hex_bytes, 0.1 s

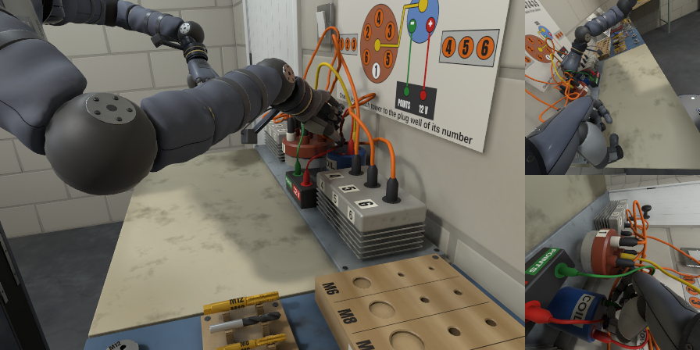R 149 208 685, 76 64 1, -1 0 100, 3, tips 18 33 107, 18 59 108, 6 44 74, -10 40 66, -21 39 59. L -185 179 946, -15 98 -10, -53 0 85, 11, tips 17 -29 106, 18 -65 107, 7 -44 74, -10 -40 66, -22 -39 59. Base. Camera 321, -2 37 93, 100 6 0

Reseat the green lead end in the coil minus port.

800800800800800800FF68008118008007EC802800800800800800800800800800800800800800800800E2B800800800800800800800800800800800800800800800800800800
